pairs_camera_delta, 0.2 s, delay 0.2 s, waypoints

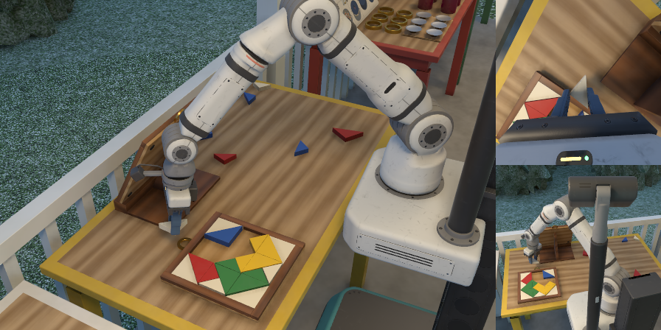R -171 136 1292, -13 81 57, -23 -58 78, 33. Base. Camera 960, -1 -80 -60

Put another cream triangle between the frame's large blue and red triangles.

position x=+20 y=+3 z=-4 rotation rx=-0.6 ry=-13.1 rz=-9.8 grip=-4 | base forward=+0 left=+0 turn_left=+0.0
